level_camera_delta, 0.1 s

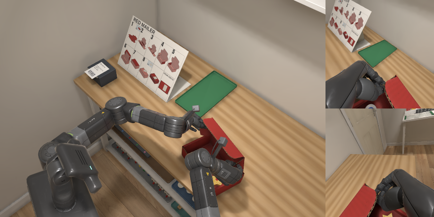R 274 1059 562, 41 68 61, 70 19 -68, 0, tips 16 39 124, 21 53 125, 4 52 124, -12 49 120, -27 50 109. L 166 1059 757, 74 68 2, 20 -19 -96, 0, tips 16 -39 125, 21 -52 126, 5 -52 125, -12 -50 120, -27 -49 109. Base. Camera 2045, -1 78 63, 100 1 0

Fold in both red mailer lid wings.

R492505502503498496500t503530485i498480490m500494497r500499499l500501500 L498506493502501495500t505466482i497523490m500505498r501504499l500500500 B500500500
